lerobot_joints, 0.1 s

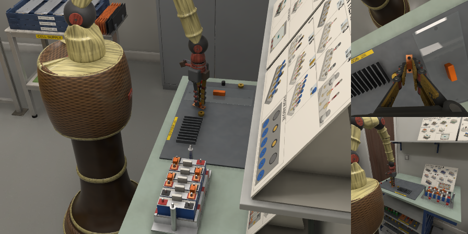R joints -4 23 46 94 -1 17 31, 504 34 43, 0 -1 -100, 43 90 -1, 15. Torso joints 407. Base. Camera 707 -1544 1136, -16 79 -59, 99 16 -4
{"j1.pos": -4.2, "j2.pos": 22.7, "j3.pos": 46.2, "j4.pos": 94.2, "j5.pos": -0.9, "j6.pos": 16.9, "j7.pos": 30.8, "grip.pos": 11, "t1.pos": 407.3, "forward.pos": 0.0, "left.pos": 0.0, "turn_left.pos": 0.0}

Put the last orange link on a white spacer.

{"j1.pos": -2.1, "j2.pos": 17.9, "j3.pos": 44.6, "j4.pos": 97.2, "j5.pos": -0.9, "j6.pos": 20.2, "j7.pos": 30.6, "grip.pos": 0, "t1.pos": 407.4, "forward.pos": 0.0, "left.pos": 0.0, "turn_left.pos": 0.0}
